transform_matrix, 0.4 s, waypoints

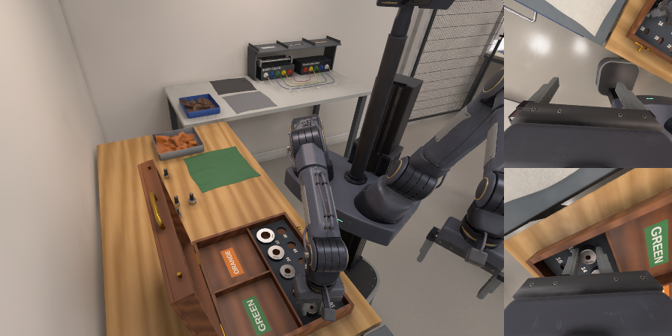R 526 196 34, 1 0 -100, 76 -64 0, 30. L 346 397 224, 0 0 -100, 0 -100 0, 110. Base. Camera 917 352 772, -57 -56 -60, -71 70 2
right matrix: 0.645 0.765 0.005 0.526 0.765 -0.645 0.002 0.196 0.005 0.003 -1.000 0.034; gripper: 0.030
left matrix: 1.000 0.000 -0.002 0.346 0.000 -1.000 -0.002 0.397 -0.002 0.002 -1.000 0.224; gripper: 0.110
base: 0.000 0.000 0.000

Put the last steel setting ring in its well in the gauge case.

right matrix: 0.644 0.765 0.002 0.526 0.765 -0.644 -0.006 0.196 -0.004 0.005 -1.000 0.028; gripper: 0.020
left matrix: 1.000 0.000 -0.001 0.346 0.000 -1.000 0.000 0.397 -0.001 0.000 -1.000 0.224
